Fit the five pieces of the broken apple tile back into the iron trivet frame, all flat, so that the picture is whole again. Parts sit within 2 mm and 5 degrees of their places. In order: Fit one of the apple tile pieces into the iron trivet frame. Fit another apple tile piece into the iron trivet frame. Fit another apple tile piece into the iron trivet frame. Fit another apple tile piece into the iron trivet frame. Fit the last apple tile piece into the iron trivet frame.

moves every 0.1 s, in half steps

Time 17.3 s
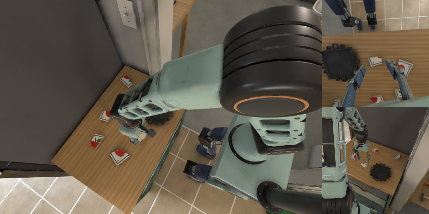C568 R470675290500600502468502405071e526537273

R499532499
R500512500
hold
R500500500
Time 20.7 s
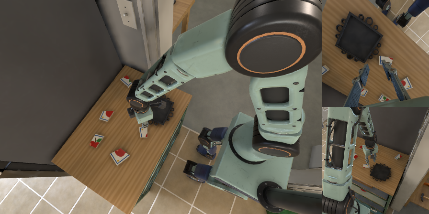C568 R472676307487599505545510411049e531535287

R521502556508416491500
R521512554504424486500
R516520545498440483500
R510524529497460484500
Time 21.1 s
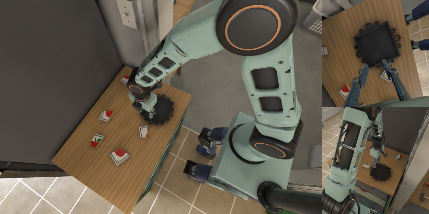C568 R475679317496600501584504446050e532538299

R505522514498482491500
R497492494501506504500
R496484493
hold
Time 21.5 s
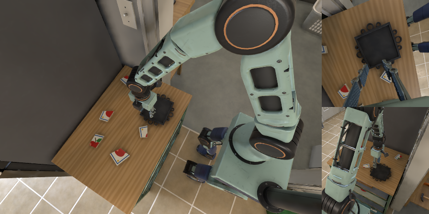C568 R476678317495600501584505446050e531539300

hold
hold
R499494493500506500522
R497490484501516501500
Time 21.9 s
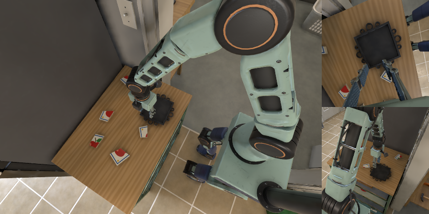C568 R475678317495600501582505443056e531539300

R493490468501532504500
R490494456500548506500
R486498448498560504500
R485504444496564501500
